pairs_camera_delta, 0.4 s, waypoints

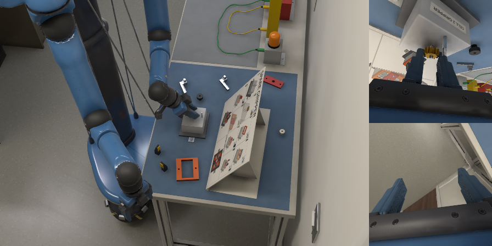R -157 282 1677, 6 57 82, 65 -64 40, 94. L 39 -43 1975, 60 33 73, -25 -79 56, 26. Base. Camera 1682, -6 -57 -82

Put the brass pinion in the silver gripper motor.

R: position x=+0 y=+0 z=+0 | L: position x=+0 y=+6 z=+8 rotation rx=-0.1 ry=+0.0 rz=+0.0 grip=-26 | base forward=+0 left=+0 turn_left=+0.0
